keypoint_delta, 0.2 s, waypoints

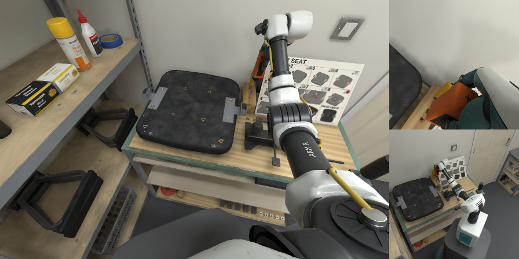R 298 384 681, -5 100 4, 10 -4 99, 36, tips 14 20 124, 23 70 125, 6 71 126, -10 43 55, -22 42 51. Base. Head -20 50. Camera 677, 0 78 63, 100 0 0

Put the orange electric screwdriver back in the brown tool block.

R504511512500500515504501485t503535488i499482495m500483493r500499501l500500500 B500500500
